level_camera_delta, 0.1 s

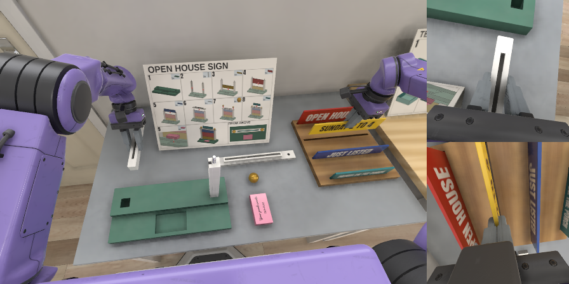R 473 521 431, 0 100 0, 11 0 -99, 5. L -266 551 354, 5 87 -50, -100 0 -9, 25. Base. Head -6 56. Camera 1384, 0 83 56, 100 0 0

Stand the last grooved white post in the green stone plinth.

R500499500500500500495 L497497502500502499475 B500500500
